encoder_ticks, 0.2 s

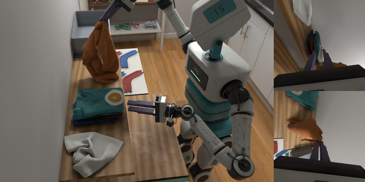R joints 152 33 -110 69 -77 91 -50, 554 -282 1445, 68 -12 -73, 72 -12 69, 6. L joints 52 58 -52 137 13 -45 153, 529 94 1189, 85 -52 -6, 7 -1 100, 28. Torso joints 399. Base. Camera 758 889 2006, -23 -71 -66, -95 31 0
3781,2428,794,2833,1166,3084,1475,6,2637,2704,1456,3610,2201,1540,3785,28,399,0,0,2048

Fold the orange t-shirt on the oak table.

3794,2424,801,2834,1162,3085,1481,7,2638,2703,1456,3610,2201,1539,3784,28,399,0,0,2048
